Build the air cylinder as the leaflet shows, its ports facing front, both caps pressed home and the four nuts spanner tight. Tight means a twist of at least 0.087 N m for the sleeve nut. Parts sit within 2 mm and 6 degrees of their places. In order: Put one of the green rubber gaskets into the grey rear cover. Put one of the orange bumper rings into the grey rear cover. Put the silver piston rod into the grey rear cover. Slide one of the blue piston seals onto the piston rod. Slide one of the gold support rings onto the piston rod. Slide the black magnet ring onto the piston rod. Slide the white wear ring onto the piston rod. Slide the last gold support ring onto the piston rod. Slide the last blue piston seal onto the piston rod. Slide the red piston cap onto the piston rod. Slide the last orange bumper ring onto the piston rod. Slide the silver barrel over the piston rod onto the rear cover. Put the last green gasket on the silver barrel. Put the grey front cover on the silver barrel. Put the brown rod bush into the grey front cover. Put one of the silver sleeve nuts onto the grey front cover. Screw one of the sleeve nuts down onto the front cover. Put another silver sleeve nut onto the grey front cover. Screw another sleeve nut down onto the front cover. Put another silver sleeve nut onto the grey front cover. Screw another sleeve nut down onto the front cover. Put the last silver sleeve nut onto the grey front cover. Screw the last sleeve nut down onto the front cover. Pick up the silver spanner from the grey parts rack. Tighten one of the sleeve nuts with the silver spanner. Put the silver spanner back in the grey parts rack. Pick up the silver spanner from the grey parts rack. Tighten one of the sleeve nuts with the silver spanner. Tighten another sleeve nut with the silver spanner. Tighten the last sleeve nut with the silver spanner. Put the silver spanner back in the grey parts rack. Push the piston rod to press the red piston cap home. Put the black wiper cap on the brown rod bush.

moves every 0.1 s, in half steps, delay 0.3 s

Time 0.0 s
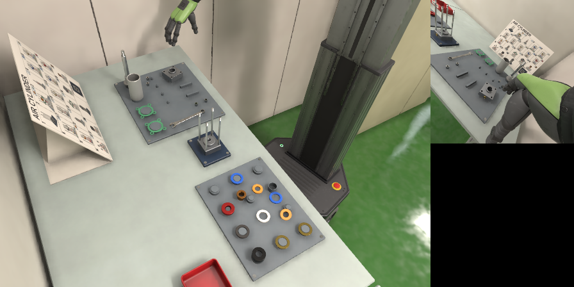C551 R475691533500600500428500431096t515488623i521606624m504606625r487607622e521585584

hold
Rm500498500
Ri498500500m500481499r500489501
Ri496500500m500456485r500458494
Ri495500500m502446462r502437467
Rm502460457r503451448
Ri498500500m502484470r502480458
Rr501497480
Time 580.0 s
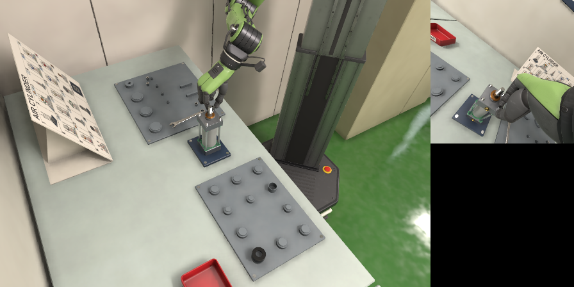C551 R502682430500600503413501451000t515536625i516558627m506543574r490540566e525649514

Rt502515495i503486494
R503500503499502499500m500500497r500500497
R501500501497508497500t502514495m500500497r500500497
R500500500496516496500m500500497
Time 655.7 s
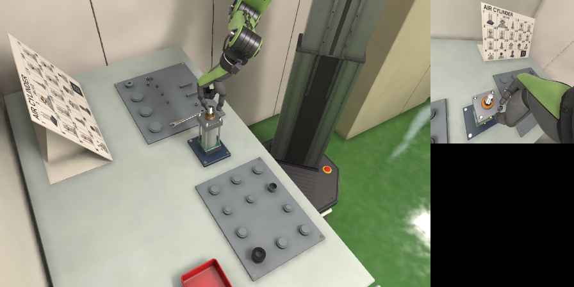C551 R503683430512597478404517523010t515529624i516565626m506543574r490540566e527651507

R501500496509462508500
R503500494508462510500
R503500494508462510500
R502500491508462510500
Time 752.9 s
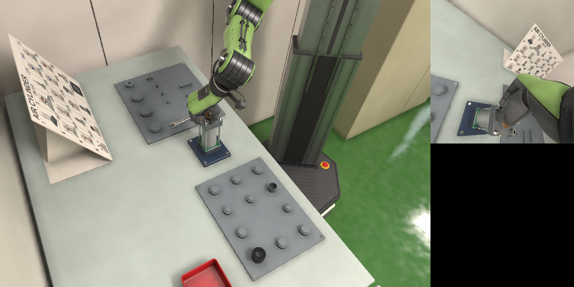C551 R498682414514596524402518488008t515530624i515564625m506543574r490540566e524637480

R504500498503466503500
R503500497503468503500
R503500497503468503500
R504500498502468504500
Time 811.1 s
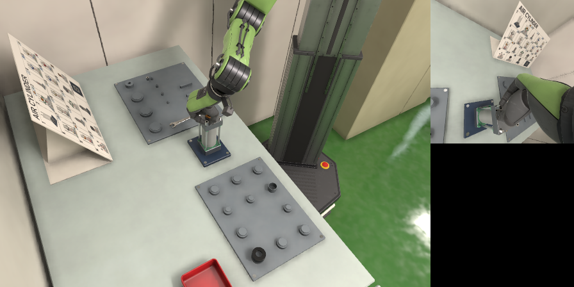C551 R498682414522596518404518523004t515533624i516560625m507544568r490541561e525637473

Rm500500502r500500502
Rt500499500
R501500499
R501500499500496500500m500500501r500500501
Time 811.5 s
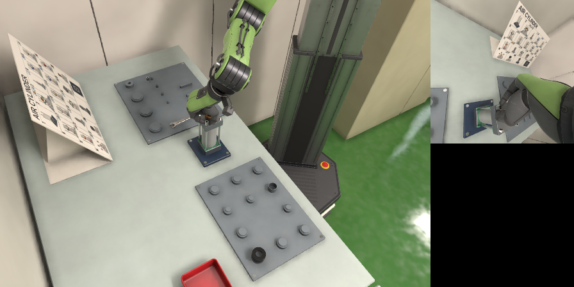C551 R498682415522596518404518523006t515531624i516562625m506543571r490540564e525637473

R501500499499490499500
R501500499497480500500i499501500m500500501
R501498499497472500500
R500498500500468500500m500500501r500500501
R501500499500466500500
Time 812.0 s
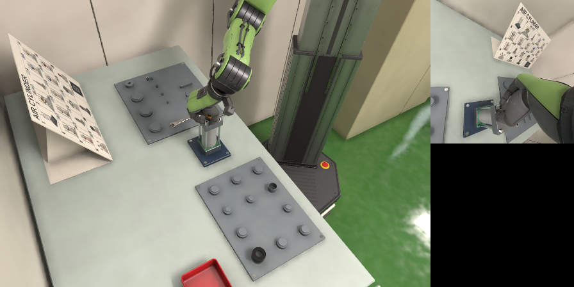C551 R498682414521596519403518518007t514531624i516563625m507543573r490541565e525637475

R503500497500466500500
R503500497501466501500
R501500499501466501500
R503502500501466501500
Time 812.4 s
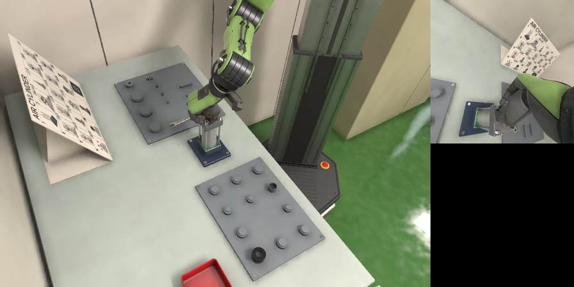C551 R498682415516596523402518495008t515531624i515564625m506543574r490541566e524637479

R504500498501466501500m500500501
R503500500503468503500
R503498497503468503500
R503500497502466504500
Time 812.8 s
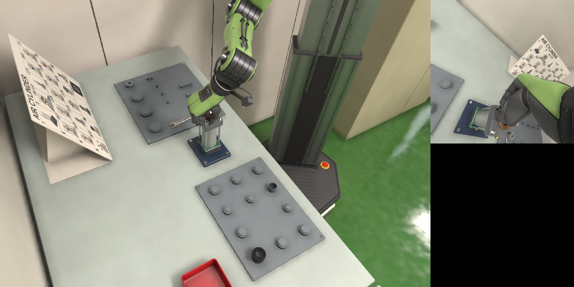C551 R498682414510596527405517474008t515531624i515564625m506543574r490541566e524638482

R504502498502468504500
R503502500503476503500t501504499i501496499m500500499r500500499
R501502501503484503500t501500500i500501500m499500500r500500501
R500502500501492501500t501504499i501497499m500500499r500500499
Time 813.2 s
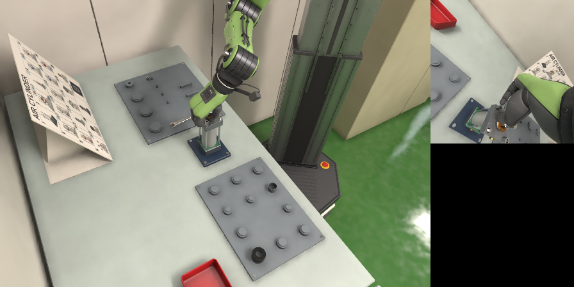C551 R498682414500595530415516450008t515531624i515564625m507543574r490541566e524638487

Rt501507498i501493498m500500497r500500497
R501500499t500510497i501489497
Rt500505499i500496499m500500497r500500497
Rt501507498i501494498m500500497r500500497
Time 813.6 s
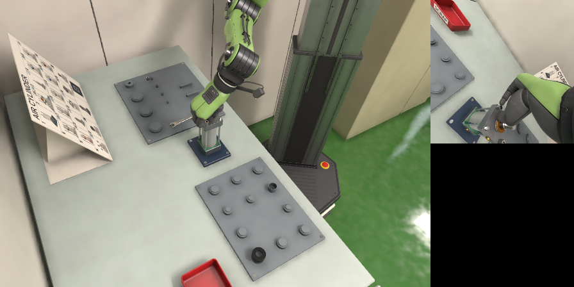C551 R498682414495595532420515442004t516534623i516561624m506543574r490541565e523638488

R501500501500502500500m500500497
R500500500499510499500t501508498i501492498m500500497r500500497
R500500500497518497500m500500497
R500500500497526497500m500500497r500501497
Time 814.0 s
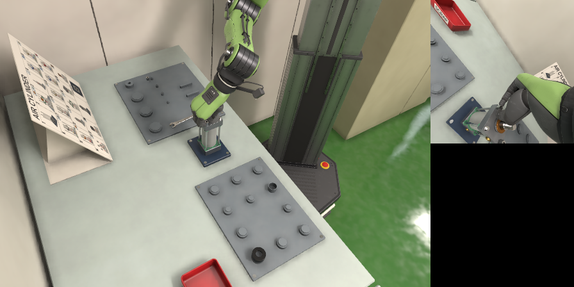C551 R498682414495595531420515442000t515536623i516558624m507543569r490541561e524638488

R499500501498530496500t501509497i502491497m500500497
R499500501498534496500
R499500501497534497500m500501498r500501499
R499500501497534497500
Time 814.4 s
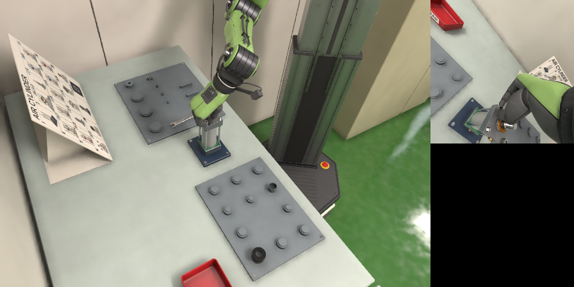C551 R498682414502595530413516454000t516537623i516558624m507543566r490541557e524638485

R499500501499534499500
R499500501499534499500
R499500501499534499500
R499500501500534500500
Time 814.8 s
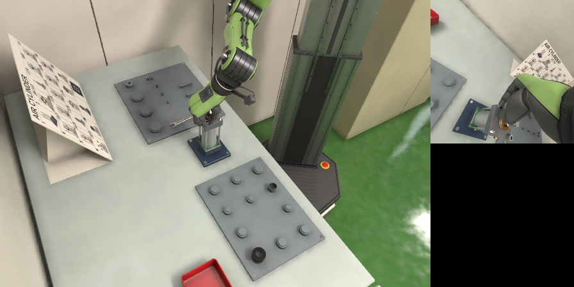C551 R498682414511596526405518476000t516537623i517558624m507544563r490542556e524638481

R499500501500534500500
R500500500500534500500
R500500500501532501500
R501500501503526500500i500495498m500501499r499501499
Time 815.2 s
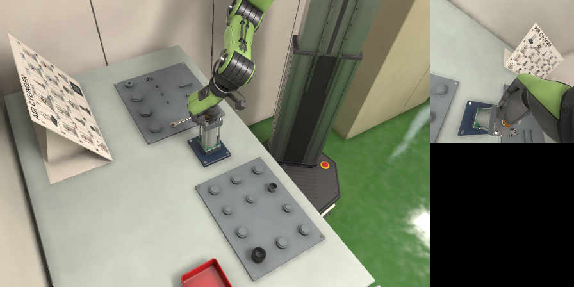C551 R498682414518596522402518500000t516537623i517558624m507544563r490542556e525637477

R501500501503518500500t501503499i500497499
Rt500500501i500499500m500500501r500499500
Rt500498500i501501500m500499501r501499501
Rt500498500i500501500
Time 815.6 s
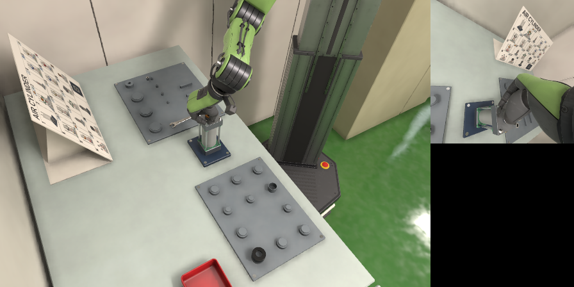C551 R498682414522596518404518521000t516540622i517555623m507545563r490543556e525637473

Rt500497500
Rm500500501r500500501
Rt500498500i500501500m500499502r500499502
Rt500497501i500502501m500499504r500499504
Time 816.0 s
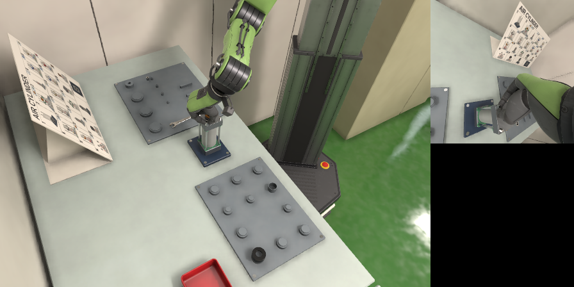C551 R498682414522596518404518523000t515538622i517557624m507544564r490542556e525637473

Rt500497501i499503501m500499505r500499505
Rt500496501i499503501m499500506r500499505
Rt500497501i499503501m499500505r500499504
Rr500500503
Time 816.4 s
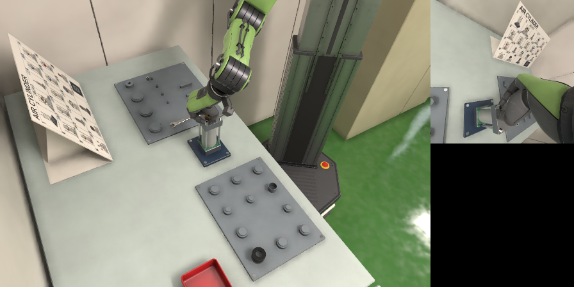C551 R498682415522596519404518523002t515534623i517560624m507543567r490541559e525637473

R501502499499498501500
R501500499497490500500m500500501
R501498499497480500500
R501500499499472499500
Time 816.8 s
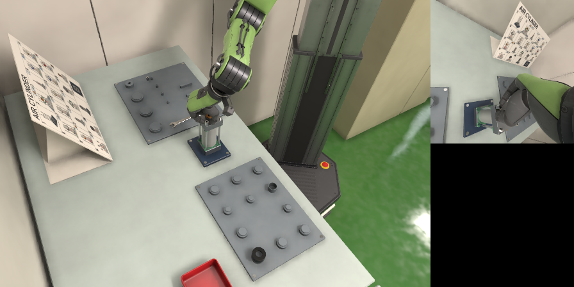C551 R498682415522596518404518523007t515531624i516563625m506543573r490540565e525637473

R501500499500468500500t500499500m500500501r500500501
R501500499500466500500
R501500499500466500500
R501500499501466501500
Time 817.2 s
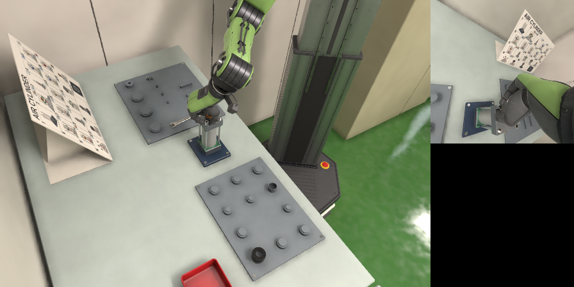C551 R498682414519596520402518507007t515531624i516563626m506543573r490541565e525637477

R501500499501466501500
R501500499501466501500
R503500497501466501500
R504500498503468503500
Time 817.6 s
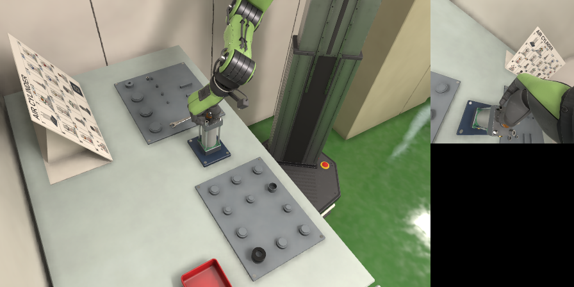C551 R498682415513596525403518483008t515530624i516563626m506543574r490541566e524638481

R504500498502468504500
R503500500502466504500
R503500500504470504500t500501500i500498500
R503502500503476503500t501506499i501494498m500500499r500500499
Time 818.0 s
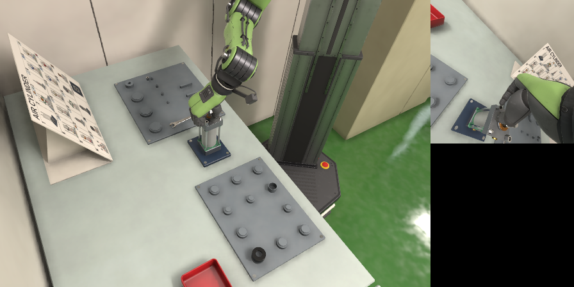C551 R498682414505596529410517460008t515530624i516563626m506543574r490541566e524638485

R503502500501484501500t501510498i501489497m500500497r500500497
R503502500501492501500t501512497i501489496
Rt499497501i499502501m500500501r500499501
Rt500501500i500499500m500500501r500500501
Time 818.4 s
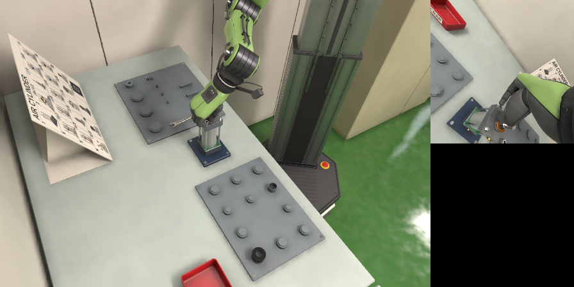C551 R498682414496595531419515443003t516533624i516559625m506543574r490541565e523638488

Rt500503499i500496499m500500497r500501498
R500500500t500503499i500496499m500500497r500500497
R500500500500502500500t500504499i501495499m500500497r500500497
R500500500499508499500t500502499i500496499m500500497r500500497
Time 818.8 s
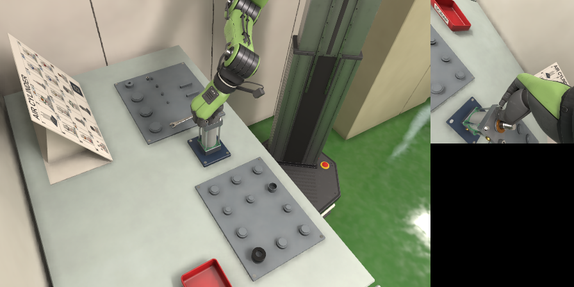C551 R498682414495595532420515442001t515535624i516559625m506543573r490540564e524638488

R499500501497518497500t500503499m500500497
R499500501497526497500m500500497r499501498
R499500501498532496500m500501498
R499500501498534496500
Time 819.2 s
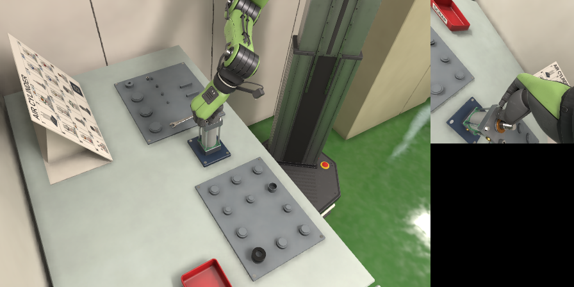C551 R498682414497595531418516445000t515536623i516558625m506543568r490541560e524638487

R499500501497534497500
R499500501497532497500
R499498501497532497500t501503500
R499500501499534499500
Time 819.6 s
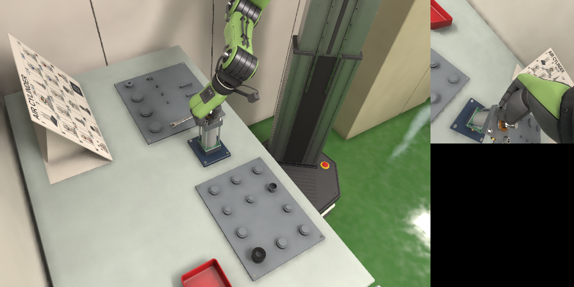C551 R498682414507596529408517465000t515536623i516558625m506544566r489542559e524638483

R500500503499534499500
R500500503500534500500
R500500503500534500500t501504499i501496499
R499500501500534500500t501505498i501494498
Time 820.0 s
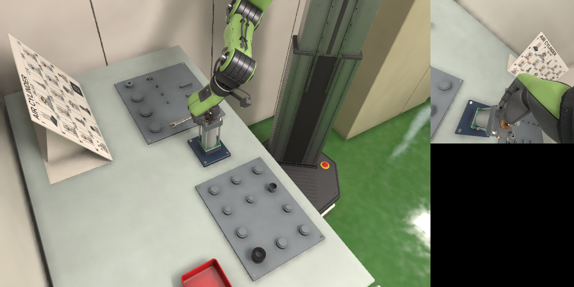C551 R498682414515596524402518487000t515536624i516558625m506544566r489542559e524638479

R500500503501532501500t500503499i501497499r500500499
R501500501503526500500
R501500501501518501500t500501500i500499500r501500500
R500502500500510500500t500499500i500499500r500500501
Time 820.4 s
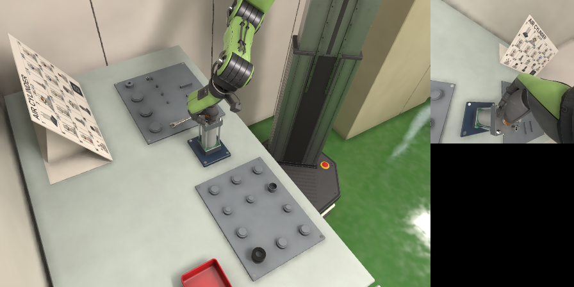C551 R498682414520596519402518512000t516538623i517555624m507545566r489542559e525637475

Rt500498500i499501500
R501502501500500500500t500495500i499504500m500500502r500500502
Rr500499502
Rt500497501i500503501m500499503r500499503
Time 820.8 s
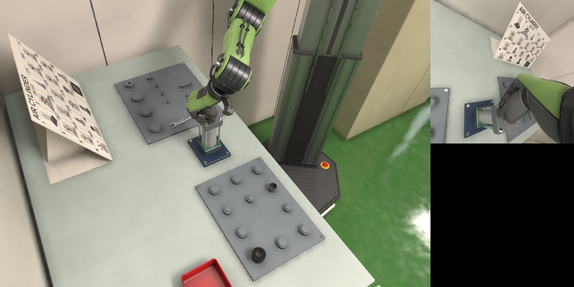C551 R498682414522596518404518523000t516538623i517556624m507545566r490542559e525637473

R501500499500496500500t500497501i500502501m500499504r500499503
R500500497500490500500r500500503
R500500497499480499500i499502500r500500502
R500500500497472500500t500499500m499500502
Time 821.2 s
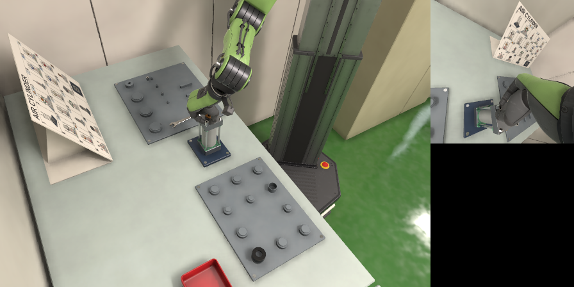C551 R498682415522596518404518523004t515533623i516560625m507544568r490541561e525637473

R500498500499468501500t500499500r500500502
R501498499500466500500m500500502
R503500497500466500500t500499500
R503502497501466501500m500500501
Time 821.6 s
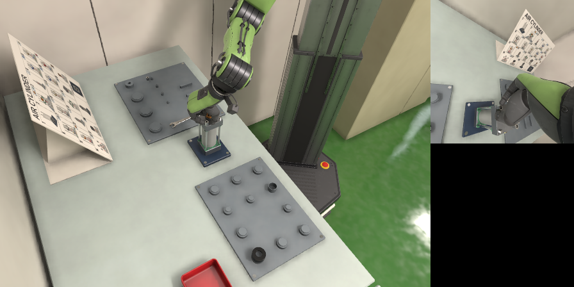C551 R498682415519596520402518507007t515531624i515563625m506544572r490541564e525637477

R503500497501466501500
R503500500501466501500
R503500500501466501500
R503500500503466503500
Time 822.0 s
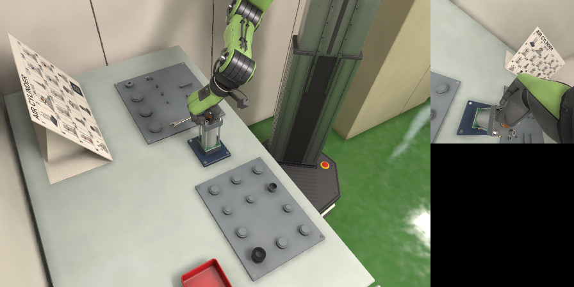C551 R498682414514596524403518486008t515531624i515563625m506544574r490541566e524638480

R503500497503468503500
R503502500502468504500
R503502500502470504500i500499500
R503500500503476503500t500504499i501495499m500500499
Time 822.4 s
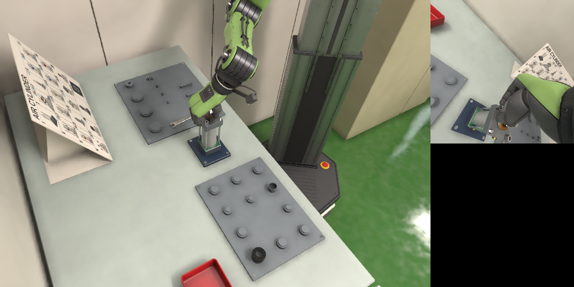C551 R498682414505596529410517460008t515530624i515563625m506544574r490541566e524638485

R503500500503482503500t499500500i500499500m499500500
Rt499504499i500496499m500500499
Rt500508498i501492497m500500497r500500497
Rt501509498i501491497
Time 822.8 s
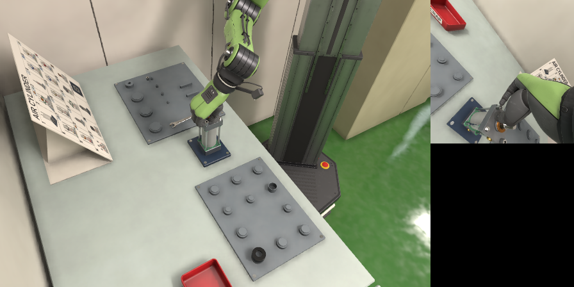C551 R498682415496595531419515444005t516532623i516561625m506544574r490541566e523638488

Rm500500497r500500497
Rt501507498i501492497m500500497r500500497
R500500500499506499500t501508498i502491497m500500497
R500500500499514499500m500500497r500501497
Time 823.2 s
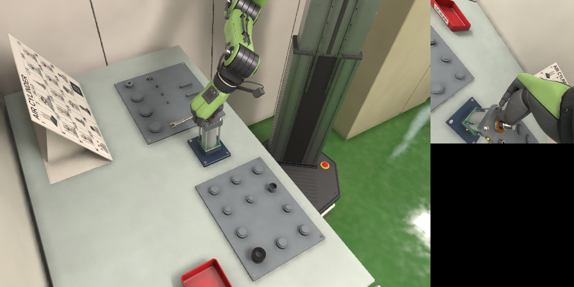C551 R498682414495595531420515442000t515536623i516558624m506544571r490541563e523638488

R500500500498522496500m500500497r500501497
R500500500498528496500i501491497m500500497
R499500501498532496500m500500497r500501497
R499500501497534497500i501490497
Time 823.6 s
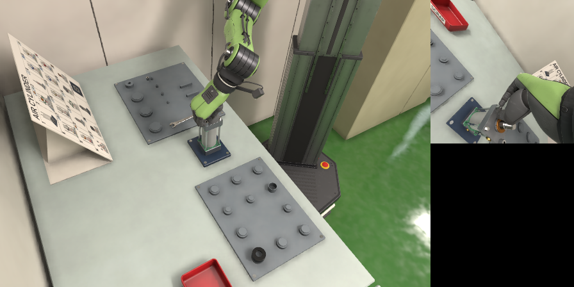C551 R498682414498595531417515447000t515537623i517558624m506544567r490541559e524638486

R499500501497534497500m500501498
R499500501497534497500
R499500501499534499500
R499500501499534499500
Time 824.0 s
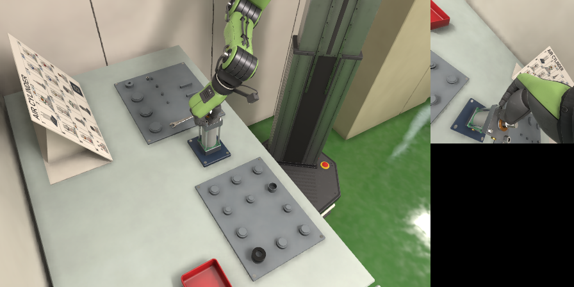C551 R498682414508596528407517467000t515537623i516558624m506544564r490543556e524638483

R499500501499534499500
R500502503500534500500
R500500503500534500500t502509497r500501500
R500500500500534500500
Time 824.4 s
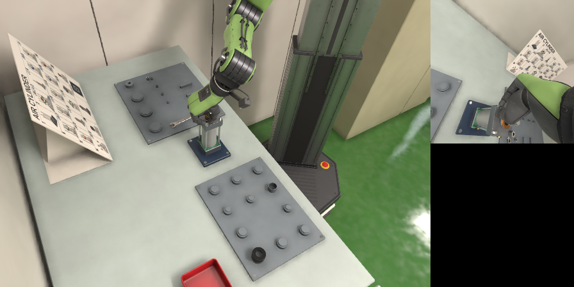C551 R498682414515596523402518491000t515537623i516558624m506545563r490543556e524637479

R501502501501528501500
R501500501503522500500t501507498i501492498
R501502501503514500500t500499500i500499500m500500501r500499501
Rt499496501i499503501
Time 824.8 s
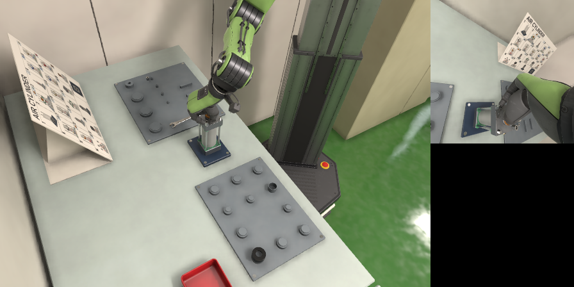C551 R498682414521596519403518515000t515537623i516557624m506545563r490543556e525637474

Rt499493501i499505500m500499502r500499502
R501502501m500499502
Ri500502500m500499502r500499502
Rt501498501i500502501m500500503r500499502
